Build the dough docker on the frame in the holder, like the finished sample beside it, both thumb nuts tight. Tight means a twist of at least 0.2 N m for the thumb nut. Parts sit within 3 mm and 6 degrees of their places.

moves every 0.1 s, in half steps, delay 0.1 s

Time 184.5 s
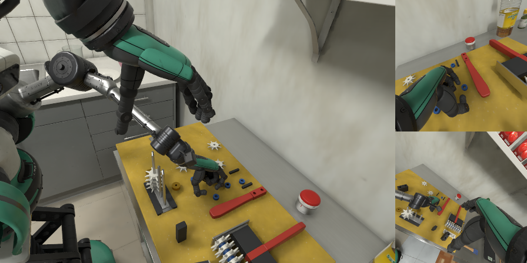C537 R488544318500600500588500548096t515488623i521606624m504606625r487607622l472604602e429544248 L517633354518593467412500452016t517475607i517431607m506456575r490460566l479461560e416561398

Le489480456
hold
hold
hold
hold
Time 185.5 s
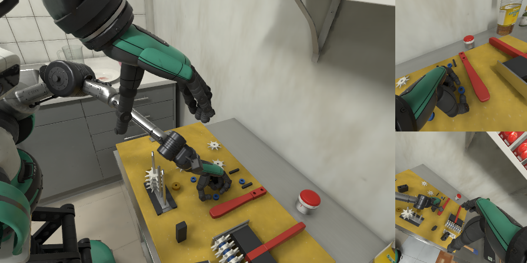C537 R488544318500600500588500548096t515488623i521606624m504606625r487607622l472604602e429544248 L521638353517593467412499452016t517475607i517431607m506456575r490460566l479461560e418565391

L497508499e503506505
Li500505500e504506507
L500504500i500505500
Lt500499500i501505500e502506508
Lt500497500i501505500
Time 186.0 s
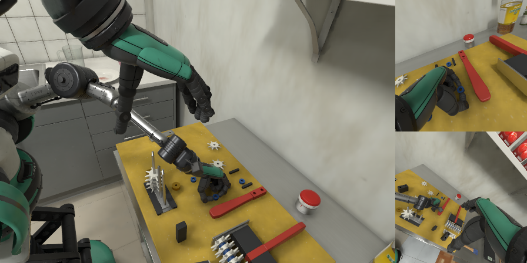C537 R488544318500600500588500548096t515488623i521606624m504606625r487607622l472604602e429544248 L521640353518593467412500452008t518470606i518438608m506456574r490460566l479461560e419567393

Lt499501500i500501500e503508510
Lt500498499i500502499m500500499r500500499l500500499
Lt500496498i501504497m500500497r500500497l500500497e504510512
L498502501t500494498i501505497l501500497
L498494501m500500497r500500497
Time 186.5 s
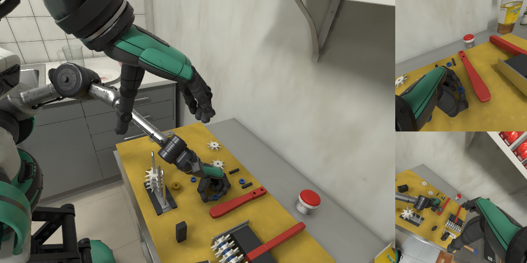C537 R488544318500600500588500548096t515488623i521606624m504606625r487607622l472604602e429544248 L521640353518593467412500452006t518469606i519440608m506456573r490460565l479461558e419568395

L497482499t500495498i501507498m500500497r500500497l501499498e496498515
L493454499t500496498i501506498m500500497l500500498e494492528
L486430503t499498499i500505498m500500497r499500497l500500498e488482538
L465410506t500499499i500504498m500500497l500499498e480472555
L445402510t499498499m500500497r500499498e472472574
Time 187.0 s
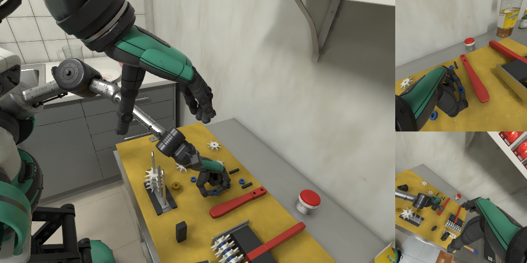C537 R488545318500600500588500548096t515488623i521606624m504606625r487607622l472604602e429545248 L520632353518593467412500452005t518468606i519440608m506456568r490460561l479461555e418567400

L423402512t500497498i501505497m500499498l500499499e463474586
L409408515i501506497m500499498r500499498l500499499
L395416517t500496498m500499498l500499498
L387430516t500495498i501507497r500499498
L387450516m500500499e429454554
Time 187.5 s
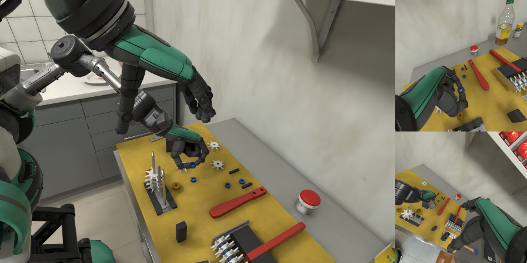C537 R488544318500600500588500548096t515488623i521606624m504606625r487607622l472604602e429544248 L499607357519593467412501452006t518468606i518440608m506455564r490459558l478459552e406556420

L396468516t500495497m500500499e432464548
L418486515r499499499
L442496509
L467504505
L483504502
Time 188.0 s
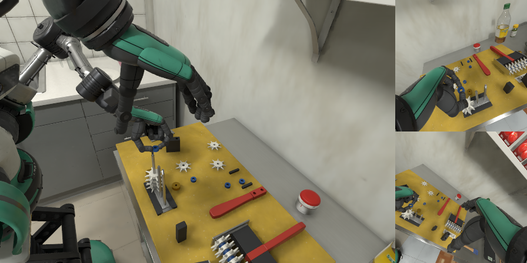C537 R488544318500600500588500548096t515488623i521606624m504606625r487607622l472604602e429544248 L476599361519593467412501452006t518468606i518440608m506455563r490457556l478458551e391548431

Lt499497498i501506497
Lt500499499i501504498m500500501r500500501
Lm500501502l500501501
Lm500501503r500501502l501501502
Lt499499499r500501502
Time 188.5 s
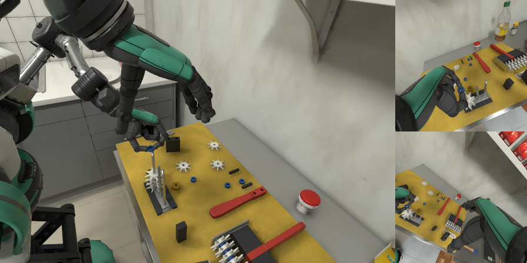C537 R488544318500600500588500548096t515488623i521606624m504606625r487607622l472604602e429544248 L474600361518593467412500452006t519468607i518440609m506455564r490457557l478459551e390548432

L501500502
L504502503
L504504503
L503508501
L500510500
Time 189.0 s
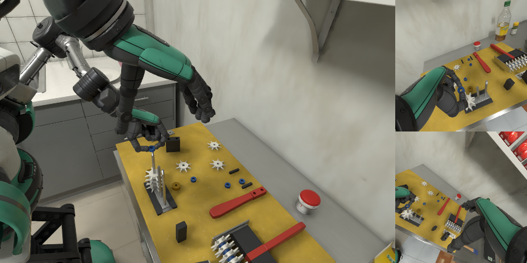C537 R488544318500600500588500548096t515488623i521606624m504606625r487607622l472604602e429544248 L474600361518593467412500452005t518468606i518440608m506456566r490458559l479459553e391549432

L498512501
L498512501
L500510500
L500510500
L499512498
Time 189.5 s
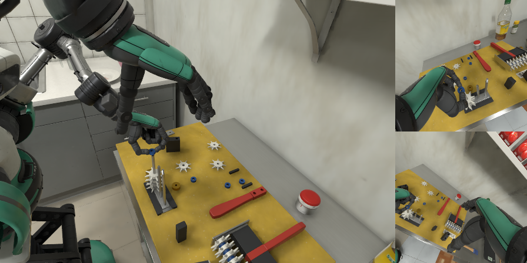C537 R488544318500600500588500548096t515488623i521606624m504606625r487607622l472604602e429544248 L474603361518593467412500452005t518468606i518440608m506456566r490458559l479459553e391549433

L499512498
L500510500
L500512500m500500501l500500501
L500514500t500498499i501505498e501498497
Lt500499499i501504498
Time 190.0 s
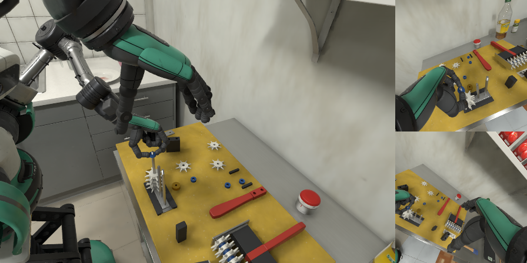C537 R488544318500600500588500548096t515488623i521606624m504606625r487607622l472604602e429544248 L474606361518593467412500452005t518468606i518440608m506456566r490458559l479459553e392550433

hold
Li500504498
hold
L500504500
L499518498
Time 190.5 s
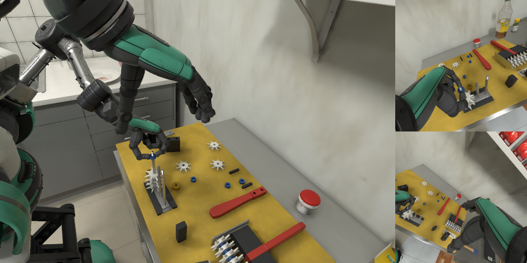C537 R488544318500600500588500548096t515488623i521606624m504606625r487607622l472604602e429544248 L474607361518593467412500452005t518468606i518440608m506456567r490458559l478459554e392550432

L499540498
L500566500
L500572500e518518500
L500548500e512508496
L498520501
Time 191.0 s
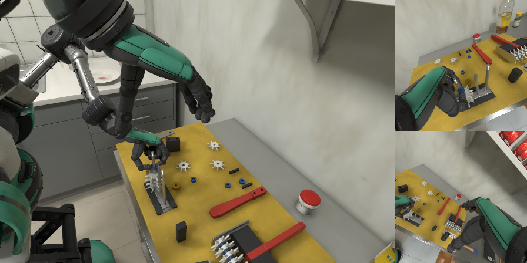C537 R488544318500600500588500548096t515488623i521606624m504606625r487607622l472604602e429544248 L475619361517593467412500452006t518468606i518440608m506456567r490458559l478459554e395553432

L498508501
L498508501
hold
hold
hold
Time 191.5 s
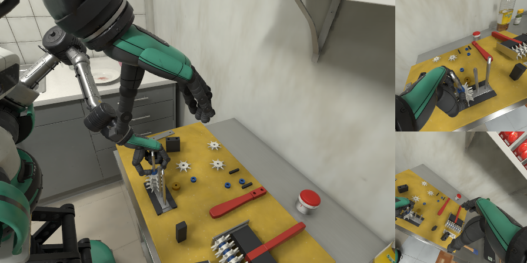C537 R488544318500600500588500548096t515488623i521606624m504606625r487607622l472604602e429544248 L474623361518593467412500452006t518468606i518440608m506456567r490458559l478459554e396554432

hold
Lt500499500i500502499
Lt500501500i500499500
L500496500
L502486499t500502500i500498500
L502476504t500501500i500500499
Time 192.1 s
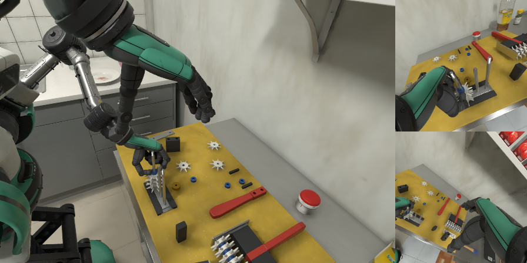C537 R488544318500600500588500548096t515488623i521606624m504606625r487607622l472604602e429544248 L474622361517593467412500452007t519469607i518439608m506456567r490458559l478459554e396554432

L503480528t500502500i500498500
L508488556500498500500t499508501i499492500m500500502r500500502l500500501
L526498579500494500500t498512500i498486500m500500505r500500503l500500502e475512535
L549506589500490500500t497510500i498487499m500500505r500500503l500500503e488518526
L569512588500488500500t499506500m500500504r500500503l500500502e504524516
